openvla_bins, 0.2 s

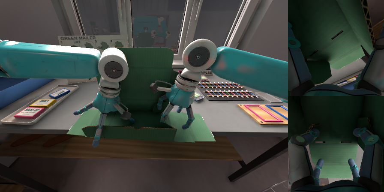R 100 74 353, -14 81 57, 74 -30 61, 94, tips 0 -54 123, 55 0 123, 0 54 123, -54 0 123. L -147 87 357, -33 78 53, 7 58 -81, 126, tips 0 101 104, 102 0 103, 0 -104 100, -93 0 111. Base. Head 0 35. Camera 1042, 0 -82 -57

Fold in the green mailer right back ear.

126 126 131 128 128 128 192 128 128 128 128 128 128 128 128 128 128 128 128 128 128 128 128 128 128 255 128 129 127 129 128 127 128 129 129 128 128 128 128 128 128 128 128
